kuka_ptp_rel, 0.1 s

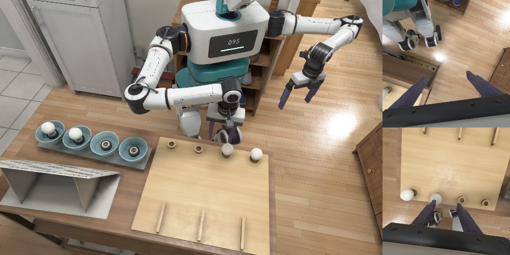R joints 84 36 -78 111 -91 100 103, 409 -133 143, -1 -1 -100, -48 -88 1, 66. L joints 99 65 -89 129 -82 94 -115, 344 250 162, 0 0 -100, 0 100 0, 128. Torso joints 308. Base. Camera 893 -443 935, -57 22 -79, 32 95 3

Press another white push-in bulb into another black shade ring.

R: PTP_REL {A1 -0.64, A2 -2.49, A3 -0.84, A4 -2.34, A5 -1.29, A6 -0.82, A7 0.05}
